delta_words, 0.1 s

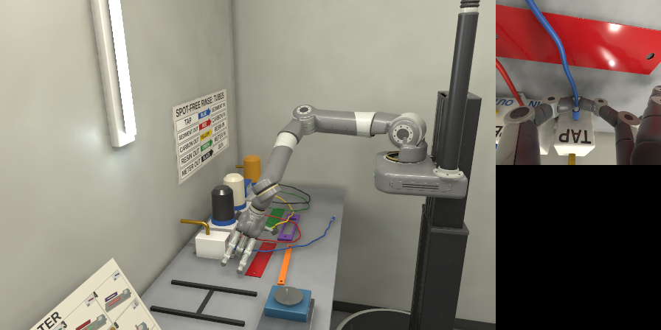R -57 741 1278, -38 92 9, -23 1 -97, 5, tips 0 -19 158, 30 125 157, 0 9 161, -30 122 159. Base. Camera 1570, -1 30 95, 100 3 0

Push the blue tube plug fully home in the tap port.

R right 0 close 4t500502499i500500500m500495498r500503498 B500500500
